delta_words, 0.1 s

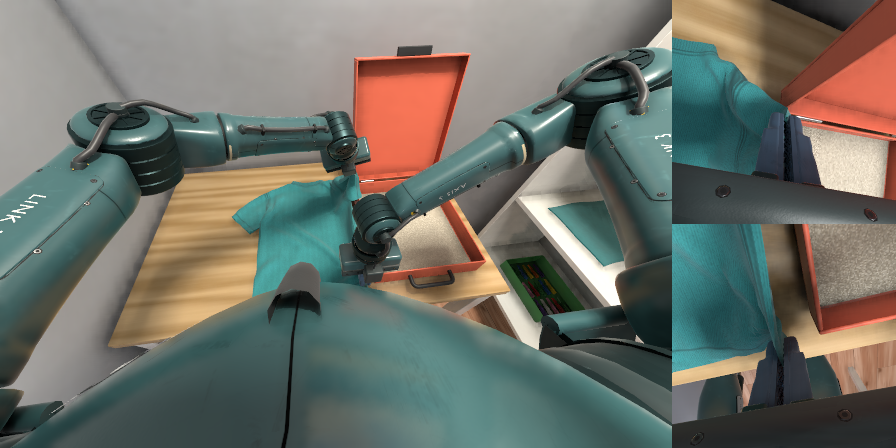R 65 480 205, 2 100 -5, 99 -1 13, 3. L 39 407 504, 17 82 54, 96 -26 9, 4. Base. Camera 538, 0 80 60, 100 0 0

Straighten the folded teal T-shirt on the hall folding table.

R left 4 tipright 3 open 2 L left 14 down 1 near 2 tipnear 1 ccw 1 tipright 2 open 1 B500500500
